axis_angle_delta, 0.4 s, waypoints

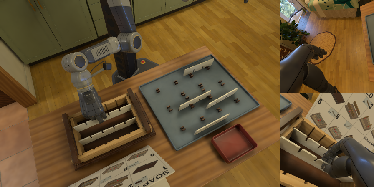R 284 -621 94, 5 -4 -100, 82 -57 7, 0, tips 15 40 124, 24 53 125, 7 54 125, -10 43 56, -22 42 51. L 493 113 266, 0 0 -100, -100 0 0, 96, tips 15 12 123, 21 -106 124, 4 -106 125, -13 -107 122, -28 -104 102. Base. Camera 603 -761 759, -32 40 -86, 83 55 -5

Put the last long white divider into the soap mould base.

right position: 0.0 0.0 -1.1; thumb: 0.2 1.9 -0.8; index: -0.2 -1.0 -0.4; middle: -0.1 -0.9 -0.5; ring: 0.0 0.0 0.0; little: 0.0 0.0 0.0
left position: 0.0 0.0 0.0; rotation: -0.35 -0.94 0.01 0.1
base: 0.0 0.0 0.0
